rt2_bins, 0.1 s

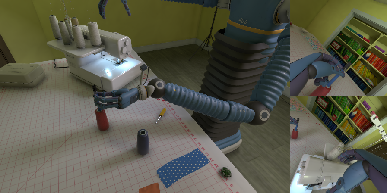R 810 -189 382, 0 0 -100, 100 0 0, 116, tips 15 -27 139, 23 111 142, 6 111 142, -11 111 137. L 996 189 187, 82 -57 -2, -57 -82 -3, 8, tips 17 -49 143, 24 -72 142, 5 -72 142, -9 -28 61. Camera 1022 726 581, -29 -72 -63, -93 38 0

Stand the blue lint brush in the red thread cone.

0 128 128 128 128 128 128 0 128 128 128 128 128 128 128 128 128 128 128 128 128 128 127 128 128 128 255 128 128 128 128 128 128 128 128 128 128 128 128
